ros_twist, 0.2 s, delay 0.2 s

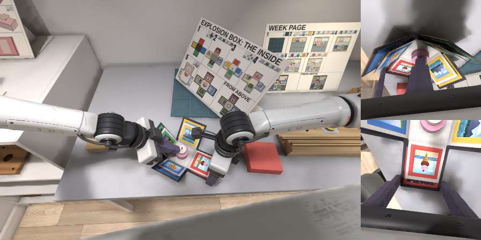R 307 -166 16, 0 0 -100, 80 -60 0, 97. L 386 -38 51, 8 -59 -81, 99 13 0, 0. Base. Head -10 54. Camera 141 -13 564, 58 -10 -81, -17 -98 0

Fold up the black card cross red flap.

right_twist: {linear: {x: 0.026, y: 0.039, z: 0.117}, angular: {x: 0.00, y: 0.00, z: 0.00}}
right_gripper: {position: 0.095}
left_twist: {linear: {x: 0.000, y: 0.000, z: 0.000}, angular: {x: 0.00, y: 0.00, z: 0.00}}
left_gripper: {position: 0.000}
cmd_vel: {linear: {x: 0.000, y: 0.000}, angular: {z: 0.00}}
head: {pan: 0.00, tilt: 0.00}
